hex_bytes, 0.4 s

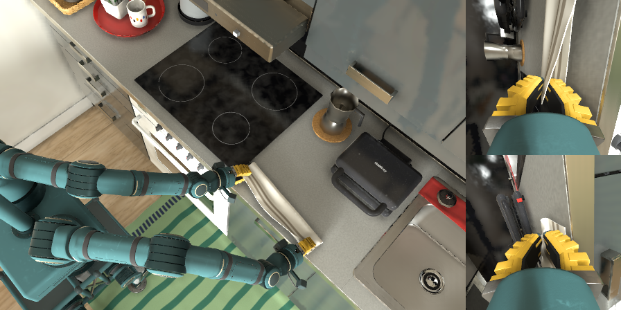R 283 1292 330, 76 37 53, -31 93 -21, 0. L 86 1293 580, 84 38 39, -34 93 -16, 0. Camera 2226, 3 89 45, 100 -3 0

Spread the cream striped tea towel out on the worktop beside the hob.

800800800800800800FEE800800800800800800FFF
